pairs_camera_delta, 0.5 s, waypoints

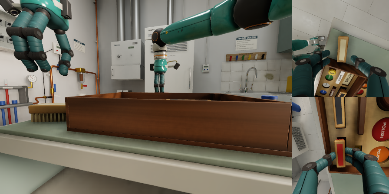R 70 -21 521, 4 97 22, -29 22 -93, 19, tips 0 -18 145, 12 18 146, -12 18 146. L -200 -66 239, 0 100 8, -7 -8 99, 52, tips 0 35 146, 12 -34 147, -12 -34 147. Base. Camera 943, 0 -100 -9

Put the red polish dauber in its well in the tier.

R: position x=+0 y=+5 z=-1 grip=-15 thumb thumb_x=+0 thumb_y=+9 thumb_z=-3 index index_x=+0 index_y=-8 index_z=-2 middle middle_x=+0 middle_y=-8 middle_z=-3 | L: thumb thumb_x=+0 thumb_y=+0 thumb_z=+0 index index_x=+0 index_y=+0 index_z=+0 middle middle_x=+0 middle_y=+0 middle_z=+0 | base forward=+0 left=+0 turn_left=+0.0
